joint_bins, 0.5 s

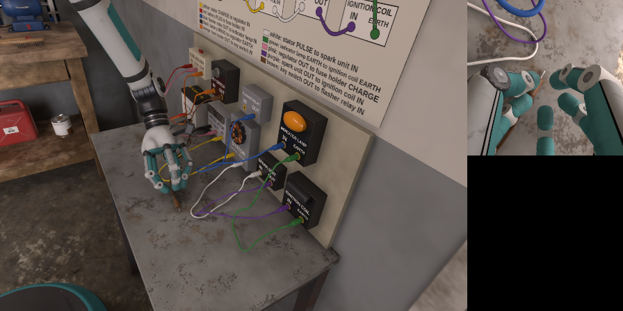R joints 9 54 102 121 -52 77, 510 -238 55, -22 -65 -73, -83 52 -21, 28, tips 0 -22 147, 21 -7 146, 13 17 147, -13 18 147, -21 -7 146. Torso joints 750. Base. Camera 216 -711 553, 59 55 -59, 71 -70 5

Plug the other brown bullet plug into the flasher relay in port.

129 133 123 130 126 132 45 128 128 128 128 128 128 128 128 128 128 128 128 128 128 128 128 128 128 128
